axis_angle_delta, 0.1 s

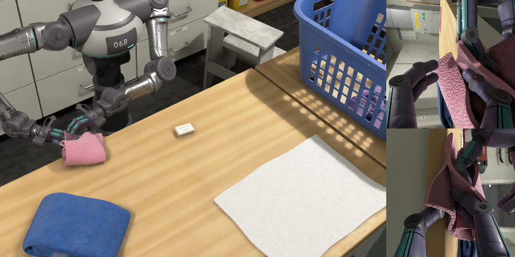R 270 -286 8, 79 60 -13, 11 8 99, 0, tips 0 -5 96, 8 3 98, -8 5 98. L 284 -280 47, 24 -96 -15, -4 15 -99, 24, tips 0 18 96, 8 -18 97, -8 -17 97. Camera 1234 -649 1076, -53 46 -71, 61 79 5

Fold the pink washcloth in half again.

right position: 0.0 0.0 0.0; rotation: 0.10 0.95 -0.30 0.1; thumb: 0.0 1.8 -1.1; index: 0.0 -1.5 -0.8; middle: 0.0 -1.5 -0.8
left position: -0.3 0.5 -0.1; gripper: 2.4; thumb: 0.0 0.0 0.0; index: 0.0 0.0 0.0; middle: 0.0 0.0 0.0
